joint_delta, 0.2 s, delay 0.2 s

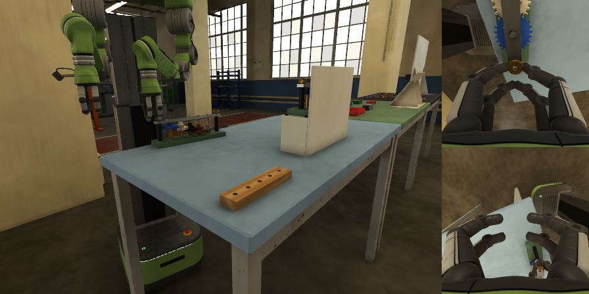R joints 12 -35 86 64 118 151 -67, 422 -268 1021, 0 1 -100, -99 12 0, 35, tips 18 -26 130, 18 25 131, -18 25 131, -18 -25 131. L joints -42 -25 73 60 126 140 -12, 365 -60 979, 0 0 -100, 100 -1 0, 18, tips 19 16 146, 18 -18 145, -18 -5 145, -18 4 145. Torso joints 814. Base. Camera 1320 -308 1118, -83 48 -27, 51 86 -3

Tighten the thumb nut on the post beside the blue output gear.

R500498501502500500500501t500500500i500500500m500500500r500500500 L497487517493505494427485t499473486i500535481m500535475r500467475 B500500500
